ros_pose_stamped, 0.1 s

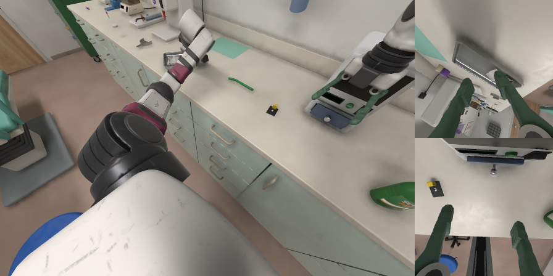R 555 0 146, 0 0 -100, -21 -98 0, 100. L 522 597 94, 37 59 -72, -84 -12 -52, 38. Camera 99 50 424, 38 39 -84, 71 -70 0
right_pose: {position: {x: 0.5555, y: -0.0005, z: 0.1460}, orientation: {x: 0.994, y: -0.107, z: -0.002, w: 0.001}}
right_gripper: {position: 0.1000}
left_pose: {position: {x: 0.5218, y: 0.5971, z: 0.0938}, orientation: {x: -0.746, y: 0.551, z: 0.029, w: 0.372}}
left_gripper: {position: 0.0378}

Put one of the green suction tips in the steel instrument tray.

right_pose: {position: {x: 0.5556, y: -0.0006, z: 0.1459}, orientation: {x: 0.994, y: -0.107, z: -0.002, w: 0.000}}
left_pose: {position: {x: 0.5331, y: 0.5556, z: 0.0925}, orientation: {x: -0.834, y: 0.407, z: -0.028, w: 0.371}}
left_gripper: {position: 0.0408}
